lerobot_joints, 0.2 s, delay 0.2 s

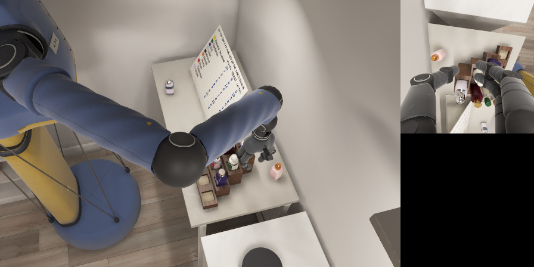R joints 105 52 -125 98 -65 6 -49, 763 -435 227, 0 1 -100, -100 -6 0, 35, tips 0 -30 177, 15 28 178, -15 28 178. Torso joints 883. Base. Camera 383 -1058 1456, 14 54 -83, 97 -25 1
{"j1.pos": 104.6, "j2.pos": 51.6, "j3.pos": -125.1, "j4.pos": 97.6, "j5.pos": -65.4, "j6.pos": 5.9, "j7.pos": -48.9, "grip.pos": 23, "thumb_x.pos": 0.0, "thumb_y.pos": -29.6, "thumb_z.pos": 176.9, "index_x.pos": 15.2, "index_y.pos": 27.7, "index_z.pos": 178.0, "middle_x.pos": -15.2, "middle_y.pos": 27.5, "middle_z.pos": 178.5, "t1.pos": 883.0, "forward.pos": 0.0, "left.pos": 0.0, "turn_left.pos": 0.0}

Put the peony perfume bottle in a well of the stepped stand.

{"j1.pos": 103.0, "j2.pos": 46.5, "j3.pos": -125.7, "j4.pos": 89.5, "j5.pos": -63.8, "j6.pos": 9.0, "j7.pos": -68.6, "grip.pos": 23, "thumb_x.pos": 0.0, "thumb_y.pos": -29.7, "thumb_z.pos": 176.9, "index_x.pos": 15.2, "index_y.pos": 27.8, "index_z.pos": 177.9, "middle_x.pos": -15.2, "middle_y.pos": 27.6, "middle_z.pos": 178.4, "t1.pos": 883.0, "forward.pos": 0.0, "left.pos": 0.0, "turn_left.pos": 0.0}
